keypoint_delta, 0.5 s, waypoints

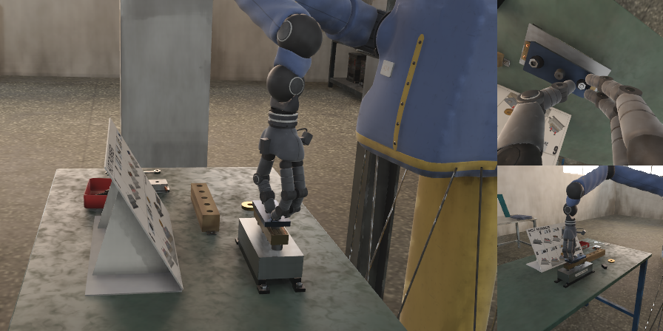R 83 449 1211, 0 100 0, 60 0 -80, 16, tips 0 -20 177, 15 19 178, -15 19 178. Base. Camera 604, 2 29 96, 100 -5 0

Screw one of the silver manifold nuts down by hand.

R497500499483500466521500532t500501500i500500500m500500500 B500500500
